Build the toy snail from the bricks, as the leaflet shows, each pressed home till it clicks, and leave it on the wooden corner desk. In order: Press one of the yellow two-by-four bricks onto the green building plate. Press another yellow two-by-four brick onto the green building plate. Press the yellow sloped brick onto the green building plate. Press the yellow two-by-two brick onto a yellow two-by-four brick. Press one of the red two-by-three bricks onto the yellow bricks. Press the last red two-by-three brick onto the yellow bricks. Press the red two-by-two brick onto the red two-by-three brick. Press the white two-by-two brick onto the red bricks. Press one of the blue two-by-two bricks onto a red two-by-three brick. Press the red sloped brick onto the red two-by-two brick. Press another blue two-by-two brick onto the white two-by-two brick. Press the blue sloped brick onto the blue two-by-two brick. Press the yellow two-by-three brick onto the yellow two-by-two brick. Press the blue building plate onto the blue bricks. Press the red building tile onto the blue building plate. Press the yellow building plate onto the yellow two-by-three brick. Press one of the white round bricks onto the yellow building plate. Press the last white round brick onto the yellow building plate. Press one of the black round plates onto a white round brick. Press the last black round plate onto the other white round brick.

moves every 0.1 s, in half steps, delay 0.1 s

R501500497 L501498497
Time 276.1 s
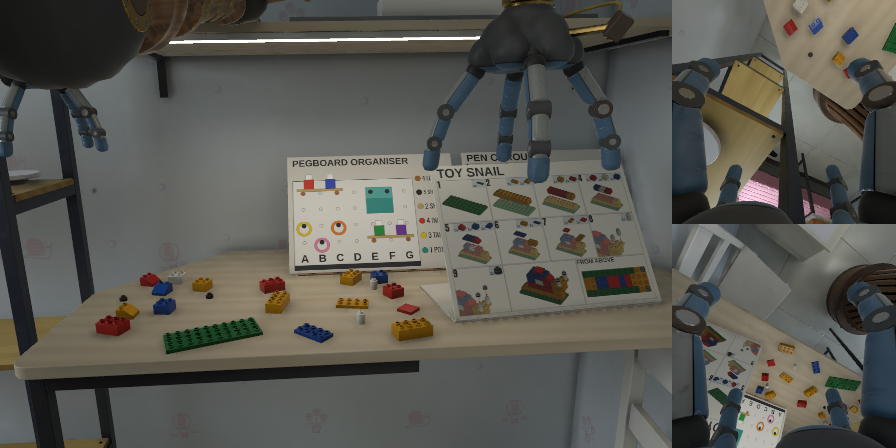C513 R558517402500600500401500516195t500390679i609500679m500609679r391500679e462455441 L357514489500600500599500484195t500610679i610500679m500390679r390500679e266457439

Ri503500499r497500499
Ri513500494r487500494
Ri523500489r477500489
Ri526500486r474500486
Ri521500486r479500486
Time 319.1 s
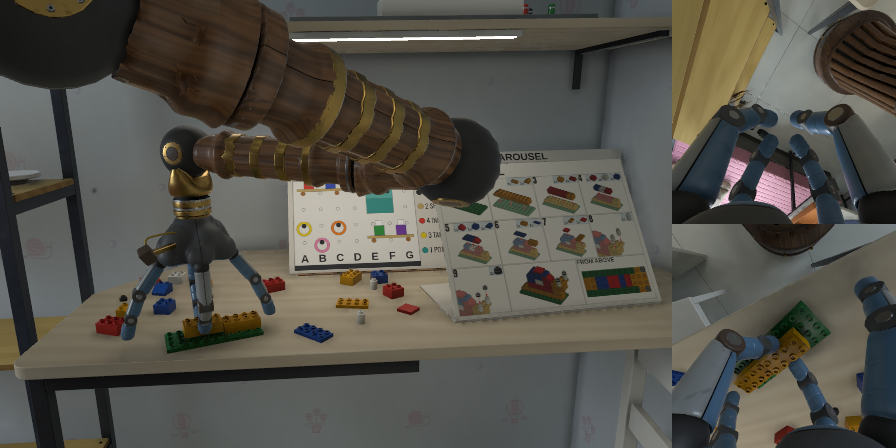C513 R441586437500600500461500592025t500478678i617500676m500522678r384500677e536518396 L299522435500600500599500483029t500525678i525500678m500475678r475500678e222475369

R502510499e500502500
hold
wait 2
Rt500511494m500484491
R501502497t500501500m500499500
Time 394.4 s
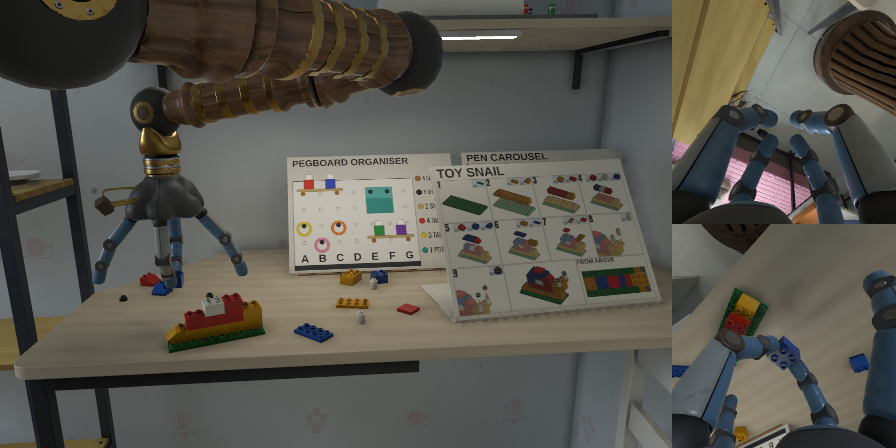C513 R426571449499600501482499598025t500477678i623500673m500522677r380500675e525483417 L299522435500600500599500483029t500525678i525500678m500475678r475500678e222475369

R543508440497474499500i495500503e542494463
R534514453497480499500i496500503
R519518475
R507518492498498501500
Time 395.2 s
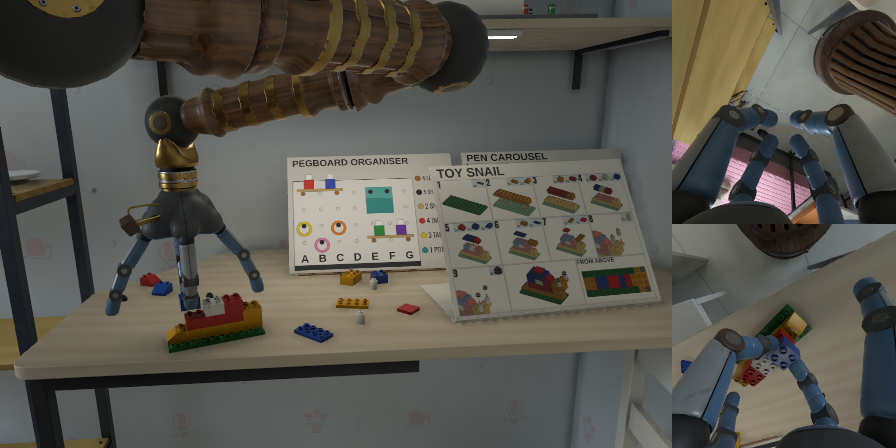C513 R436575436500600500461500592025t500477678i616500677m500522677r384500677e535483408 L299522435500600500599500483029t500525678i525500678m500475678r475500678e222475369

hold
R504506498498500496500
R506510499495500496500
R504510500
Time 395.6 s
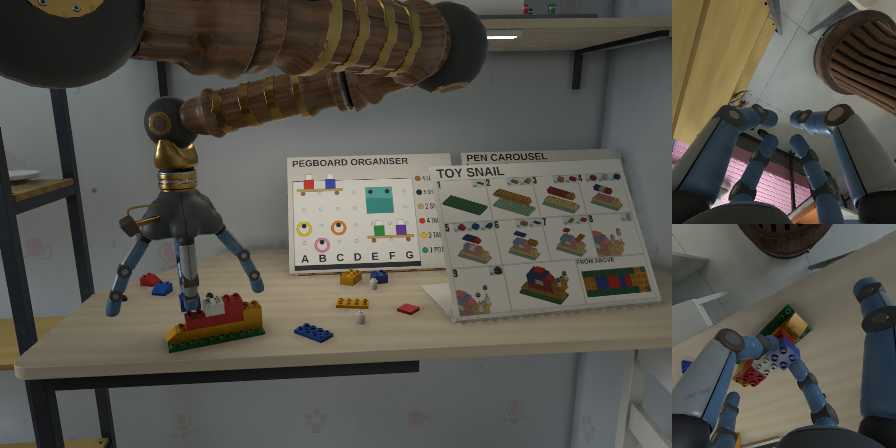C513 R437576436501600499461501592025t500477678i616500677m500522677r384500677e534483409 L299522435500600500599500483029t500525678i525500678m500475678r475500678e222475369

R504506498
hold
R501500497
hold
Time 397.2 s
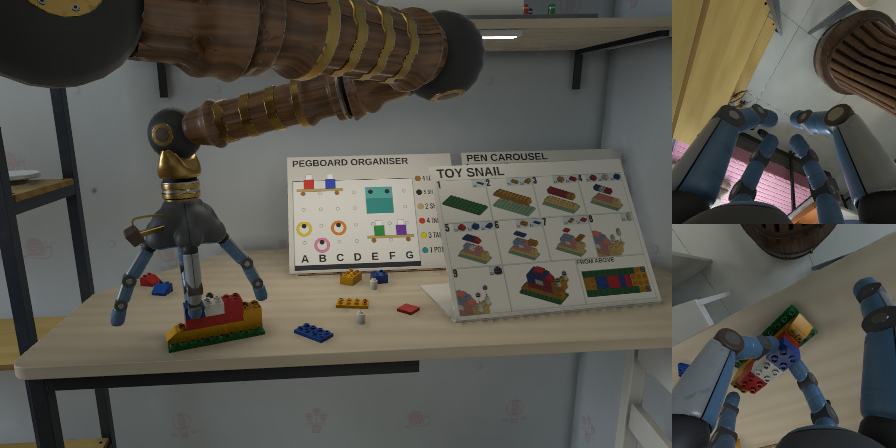C513 R438580436502600498461503592024t500478677i616500677m500522677r384500677e534485409 L299522435500600500599500483029t500525678i525500678m500475678r475500678e222475369

hold
hold
R503506496t500510495m500485492
R503500496t500501500m500500501
R503500496t500499500m500501500
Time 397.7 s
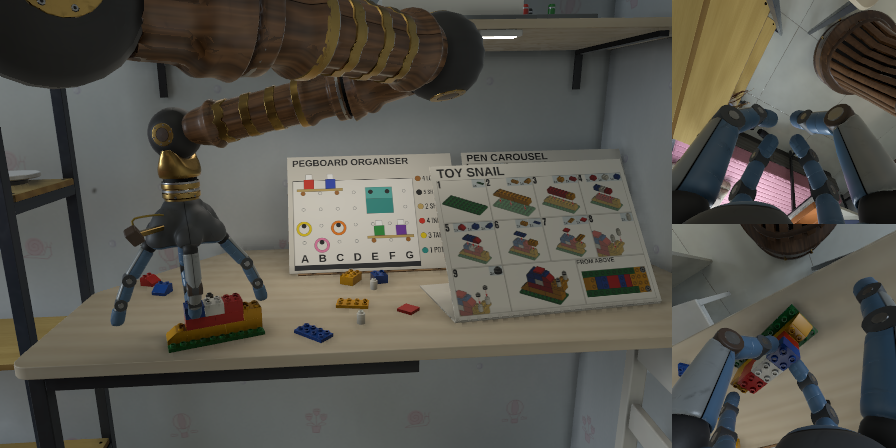C513 R438579436502600498461503592025t500477677i616500677m500522677r384500677e534485409 L299522435500600500599500483029t500525678i525500678m500475678r475500678e222475369

R501500497t500499500m500501500
R502498499t500498499m500501499
R502494499t500498499m500502499
R501482497t500493500i512500493m500507500r488500494
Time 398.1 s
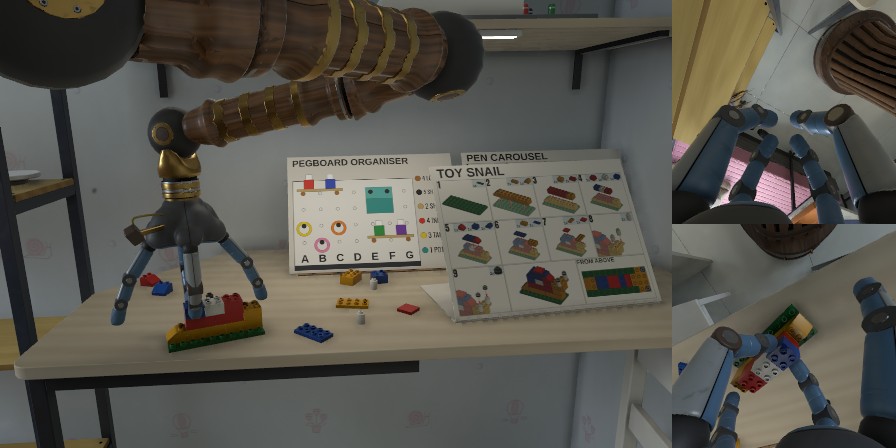C513 R438579437502600497461503592030t500474677i616500677m500525677r384500677e534485409 L299522435500600500599500483029t500525678i525500678m500475678r475500678e222475369

R499466498t500493501i517500490m500508501r483500491e497474504
R487458518500506500500i517500490m500506502r483500490
R473458543500512500500t500498501i516500489r484500489
R460470563500516500500i513500490m500502501r487500490
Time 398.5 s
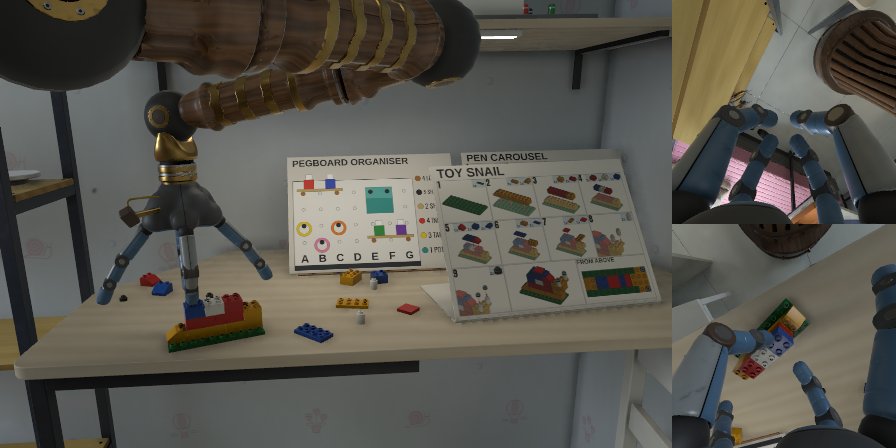C513 R435572440502600498465503593045t500467678i633500668m500532678r367500667e533481410 L299522435500600500599500483029t500525678i525500678m500475678r475500678e222475369

R451484575502520499500i510500492r490500492
R448492578502522499500i506500495e437504553
R448494578503522501500r497500498e438504550
R450496577503522501500e438504545
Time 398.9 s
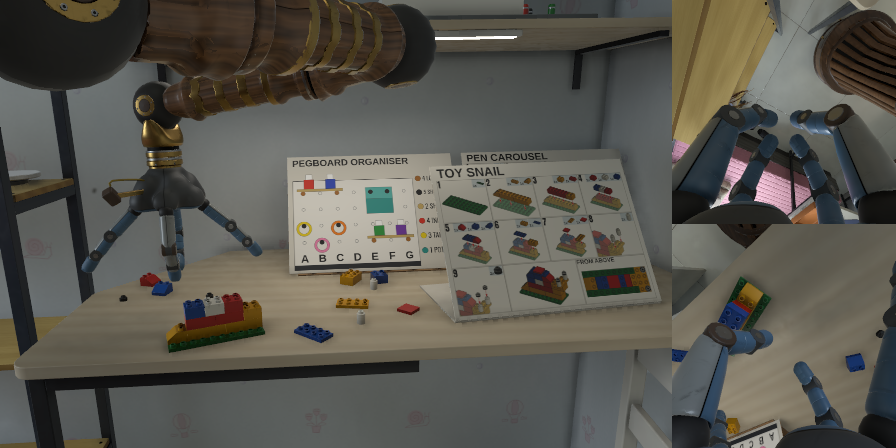C513 R424568457502600497480503598046t500467679i645500658m500533679r355500658e521481421 L299522435500600500599500483029t500525678i525500678m500475678r475500678e222475369

R453498578503522501500i501500499e436506542
R451498579503522501500e435506540
R449500580505522502500
R449500580505520502500
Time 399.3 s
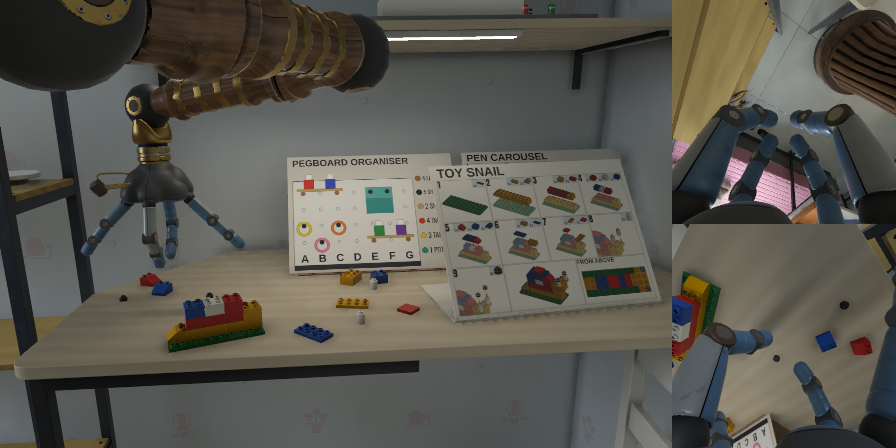C513 R413568475501600497497503600047t500467679i646500657m500533679r354500658e506481430 L299522435500600500599500483029t500525678i525500678m500475678r475500678e222475369

R450502577504520500500
R452508577504522500500e420510532
R452514577504522503500e422510527
R451522575504520503500
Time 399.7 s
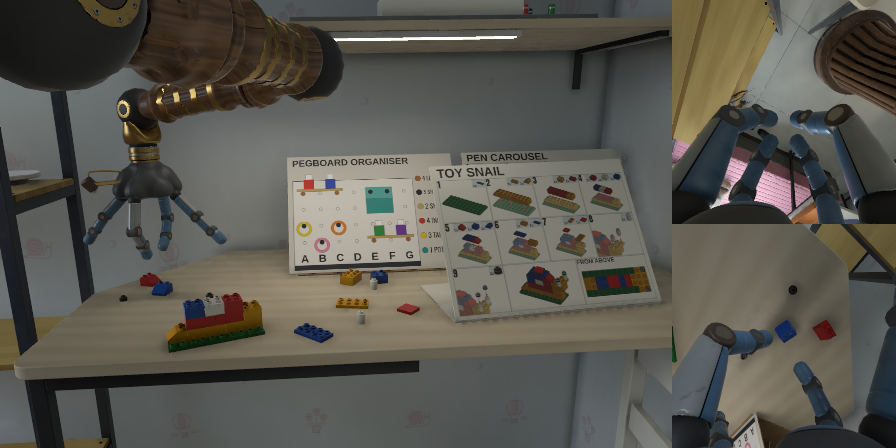C513 R401569493501600498514502599047t500467679i646500657m500533679r354500658e490484438 L299522435500600500599500483029t500525678i525500678m500475678r475500678e222475369

R452532569504520500500
R464544552504516500500
R480546535505508502500
R495538516504504500500
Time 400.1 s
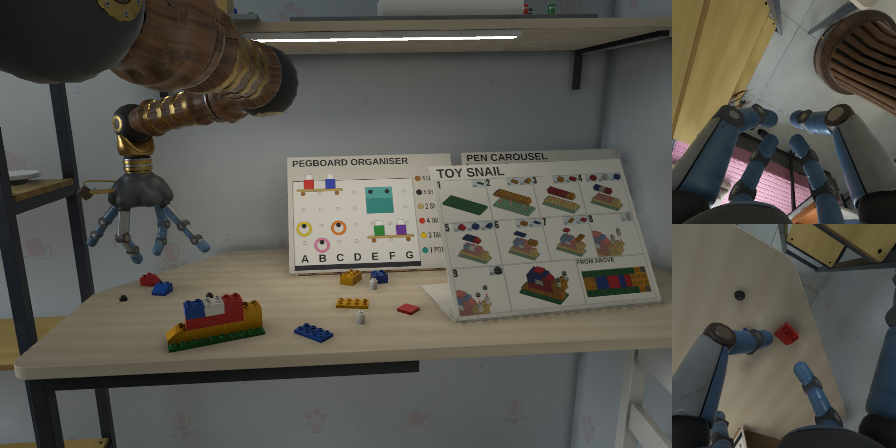C513 R391577507500600498527502596047t500467679i646500657m500533679r354500658e472489442 L299522435500600500599500483029t500525678i525500678m500475678r475500678e222475369

R502522504
R504510498
hold
hold
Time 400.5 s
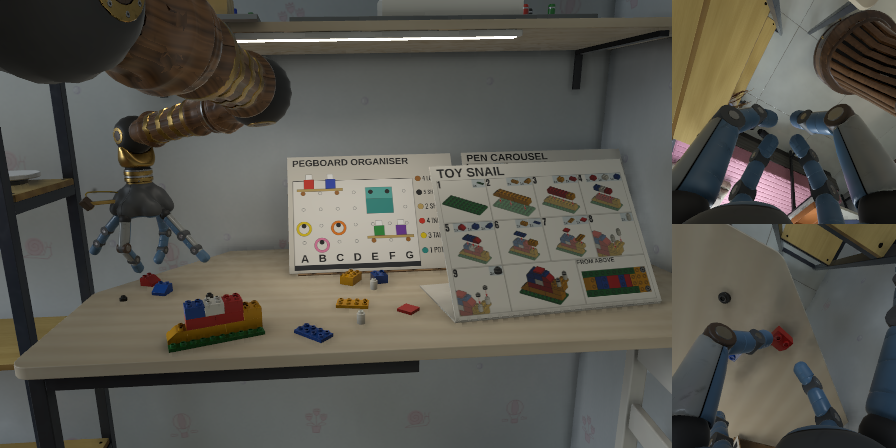C513 R391582509500600499528501596047t500467679i646500657m500533679r354500658e469493442 L299522435500600500599500483029t500525678i525500678m500475678r475500678e222474369

R503518492
R500538487e496518497
R502536490e493516499
R503520496
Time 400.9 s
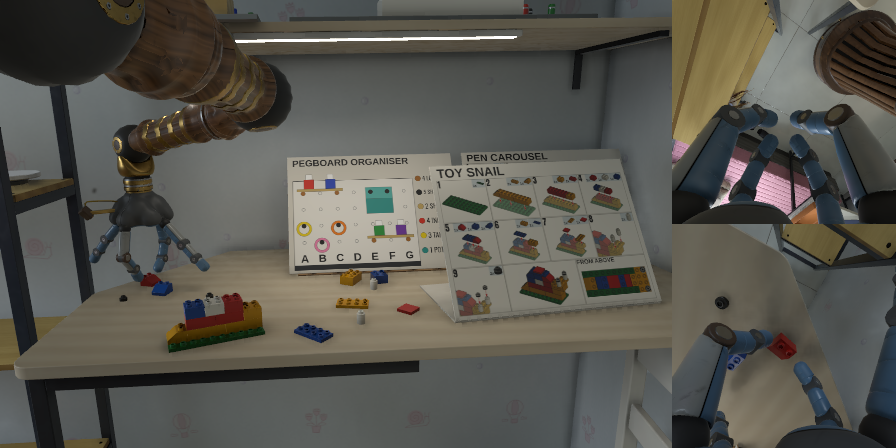C513 R391588508500600500528500596047t500467679i646500657m500533679r354500658e469495442 L299522435500600500599500483029t500525678i525500678m500475678r475500678e222475369

R503508496
hold
hold
hold
R501500497t500505500m500495500
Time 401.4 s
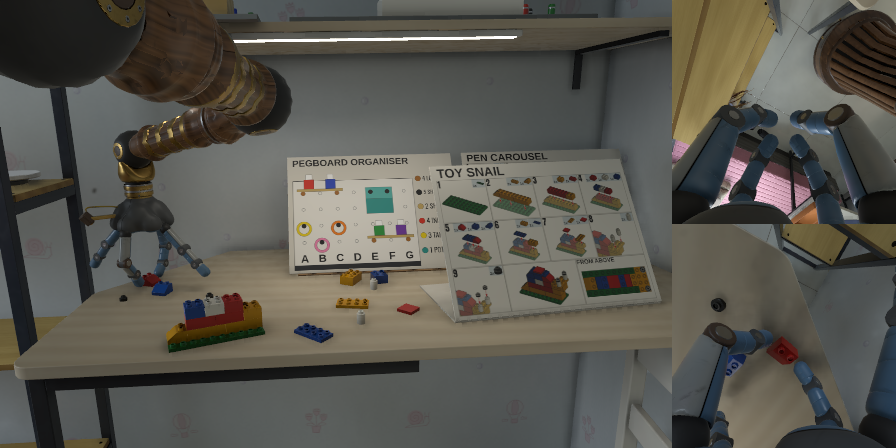C513 R391590507500600500528500596047t500467679i646500657m500533679r354500658e469496442 L299522435500600500599500483029t500525678i525500678m500475678r475500678e222475369

Rt500511500m500489500
R501500497t500512500m500488500
R503502496t500511500m500488500
R503500496t500505497i498500502m500491495r501500501
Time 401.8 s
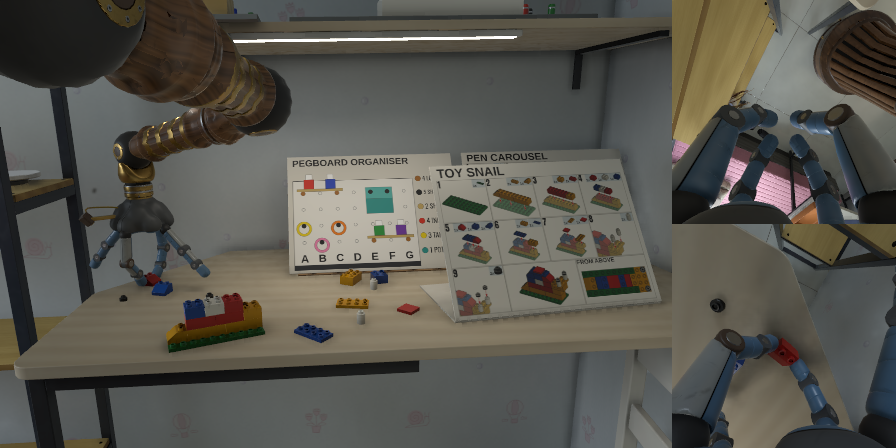C513 R391590508500600500528500596028t500477679i646500657m500525680r354500658e469497442 L299522435500600500599500483029t500525678i525500678m500475678r475500678e222475369

R502498499t500513491i495500505m500478486r504500504
R502494499t500518487i492500506m500471480r508500507
R501484497t500520488i492500506m500472482r509500507
R502468495t500521488i492500506m500471482r508500506
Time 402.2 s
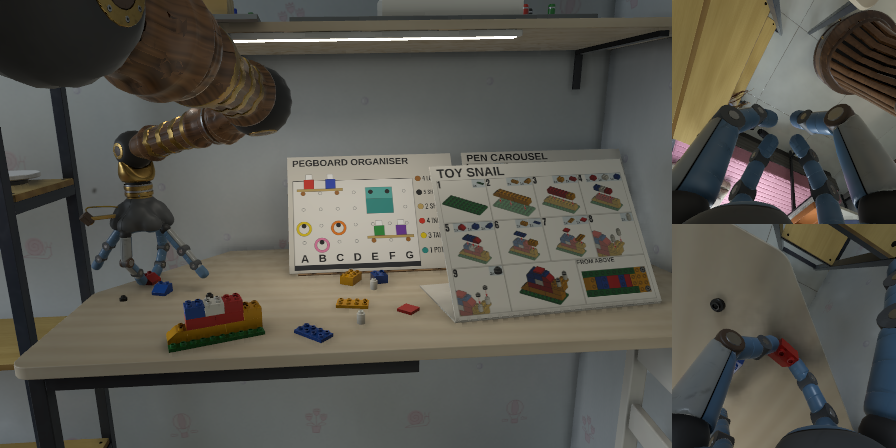C513 R391589508500600500528500596025t500478678i639500663m500522678r360500663e469497442 L299522435500600500599500483029t500525678i525500678m500475678r475500678e222475369

R506452490501498502500i492500505m500471481r508500506
R518440477500494500500i492500505r508500505e529466496
R533436463500490500500i492500505r508500505e545462495
R550444448500486500500i492500505e568464488
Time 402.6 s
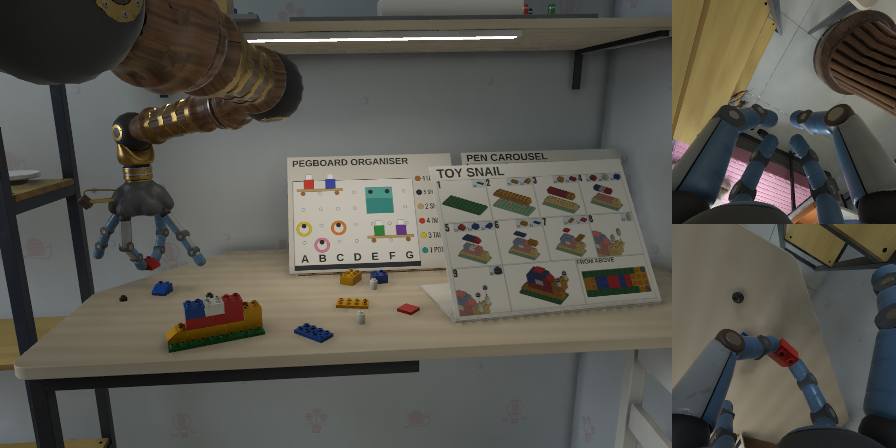C513 R392580505500600500526500597025t500478678i631500669m500522678r369500669e474491442 L299522435500600500599500483029t500525678i525500678m500475678r475500678e222475369

R564458436498482501500t500521487i492500505r506500503e581474479
R568468431497480499500i491500504r506500503e583482473
R569476429497478499500i492500504r506500503e578484469
R568488427497478499500r506500503e577492467 Le499500503
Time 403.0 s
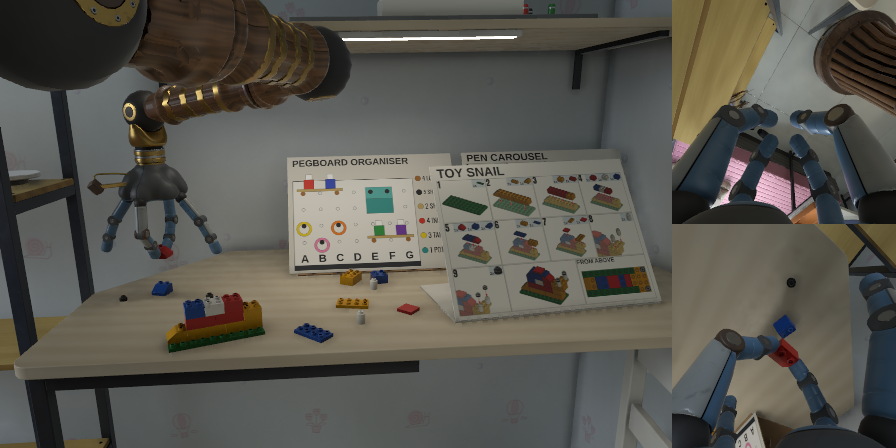C513 R407570490500600501510499599025t500478678i619500675m500522678r378500674e493484437 L300522435500600500599500483029t500525678i525500678m500475678r475500678e222475369

R566488428498480501500e576486463
R569496424497480499500
R568490427497478499500r503500501
R567494425497478499500
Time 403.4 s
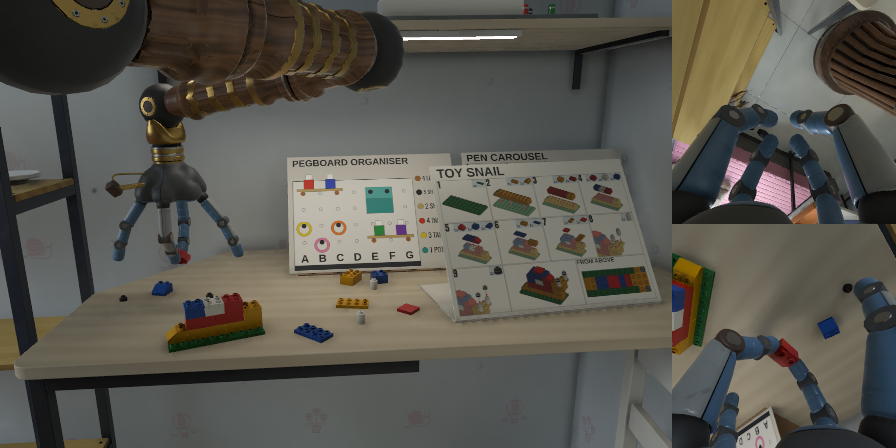C513 R421568475500600501494499600025t500478678i616500677m500522678r382500676e511481427 L299522435500600500599500483029t500525678i525500678m500475678r475500678e222475369

R567498425497478499500e567492450
R568500427497478499500e567492446
R567500425497480499500e565492442
R569500424497480499500e561492439
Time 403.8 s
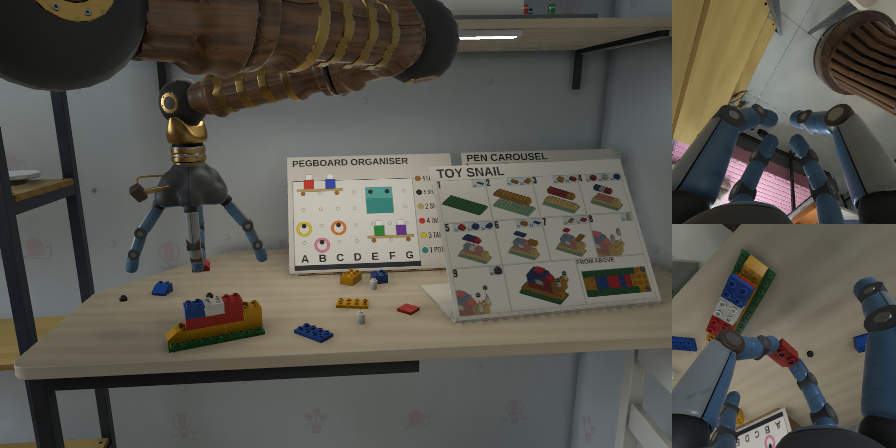C513 R434567461500600501479499598025t500478678i616500677m500522678r385500677e527479415 L299522435500600500599500483029t500525678i525500678m500475678r475500678e222475369

R568500427497480499500e563492434 Le501502506
R558506439498482501500e547494442
R545512452497486499500e537502454
R527514475e518506477
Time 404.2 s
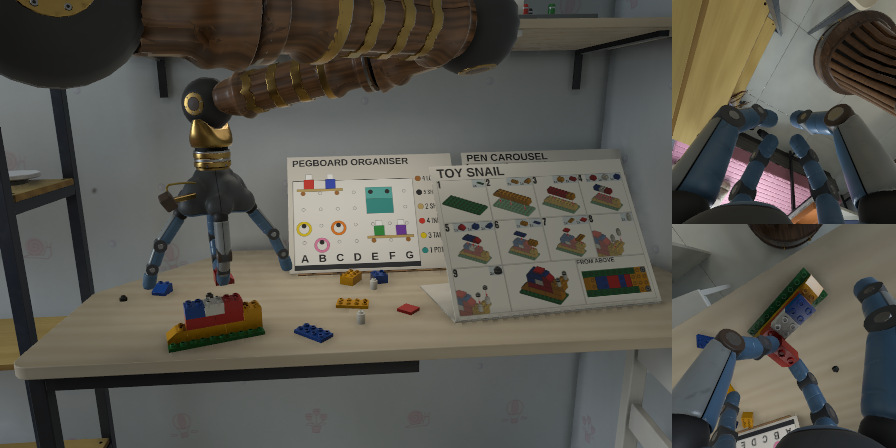C513 R450568444500600501463499593025t500478678i616500677m500522678r385500677e541478400 L299521435500600500599500483029t500525678i525500678m500475678r475500678e222475369

R510520493497498499500e506514495
R502510499e499508503
Re499502503
hold
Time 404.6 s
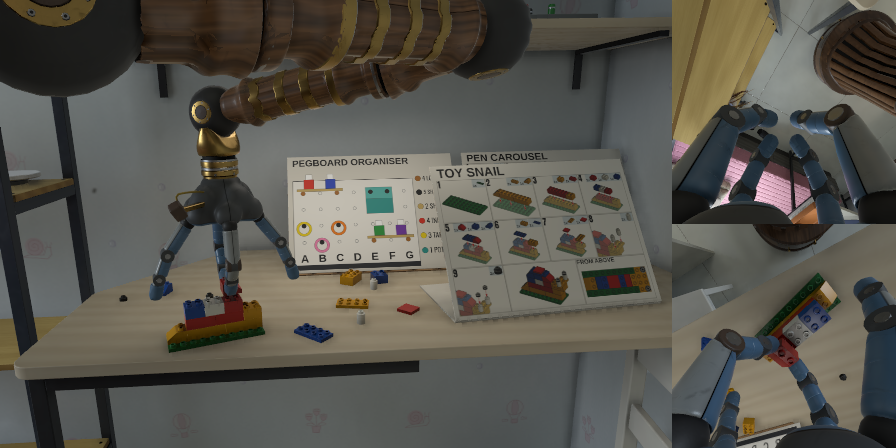C513 R452571442500600500461500592025t500478678i616500677m500522678r385500677e543480397 L299522435500600500599500483029t500525678i525500678m500475678r475500678e222476369

R501500497
hold
R502502499
R502506499
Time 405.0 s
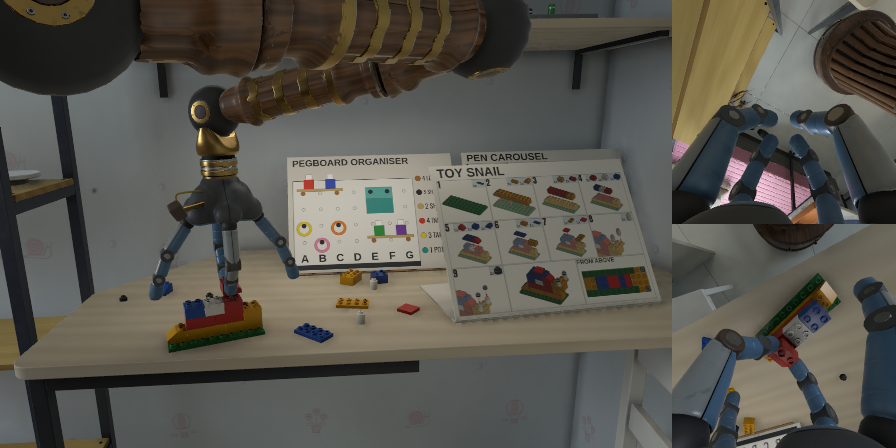C513 R452571442500600500462501592025t500478678i616500677m500522678r385500677e543479397 L299522435500600500599500483029t500525678i525500678m500475678r475500678e222475369

R501506497
R503504496
hold
hold
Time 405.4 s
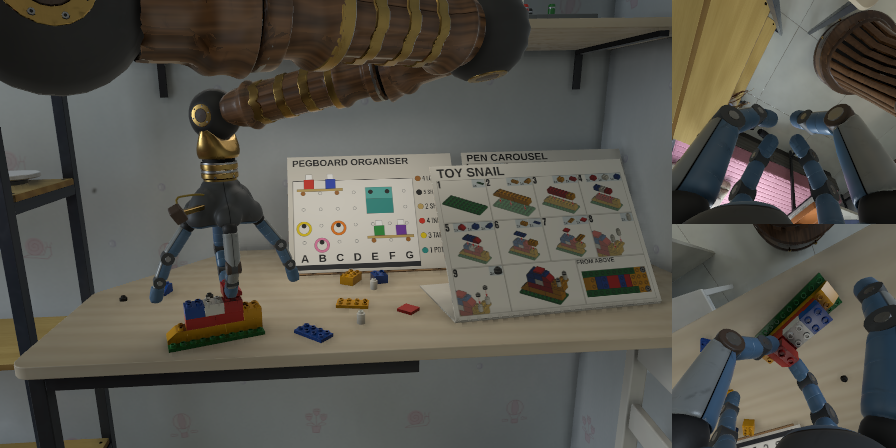C513 R452573442500600499462501592025t500478678i616500677m500522678r385500677e543480397 L299522435500600500599500483029t500525678i525500678m500475678r475500678e222476369

hold
R501502497501498502500
R499504498
R501504497500498500500
R501506497
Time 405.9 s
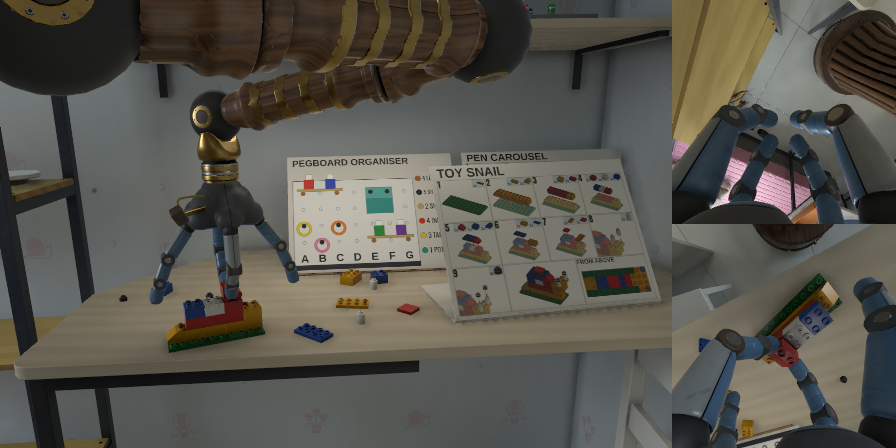C513 R452573442500600500461500592025t500478678i616500677m500522678r385500677e543481397 L299522435500600500599500483029t500525678i525500678m500475678r475500678e222476369

R501512497
R502516499
R504518498
R502518499
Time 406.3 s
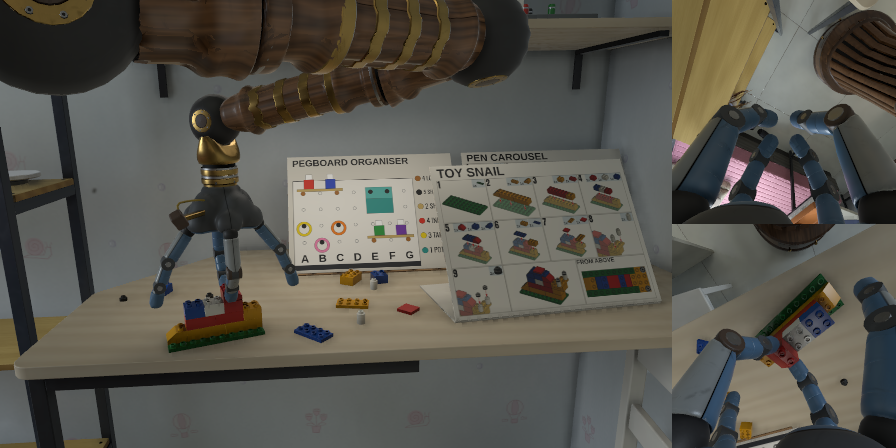C513 R452575442500600500460500592024t500478677i616500677m499523678r385500677e543482397 L299522435500600500599500483029t500525678i525500678m500475678r475500678e222475369

hold
hold
R502506499t500515492m501477487
R502500499t500505498m500492497
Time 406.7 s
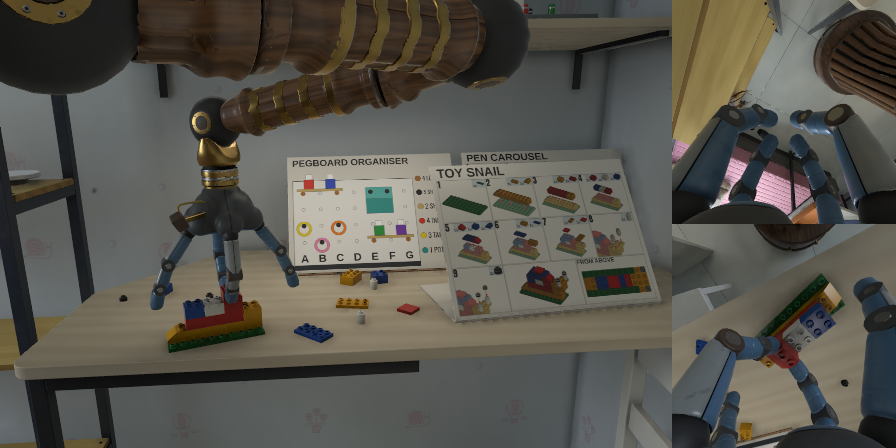C513 R452575442500600500460500592024t500479677i616500677m499523677r385500677e543482397 L299522435500600500599500483029t500525678i525500678m500475678r475500678e222476369

R502498499t500499500m499500500
Rm500501500
R501498497t500499499m500501499
R501494497t500499499m500502499
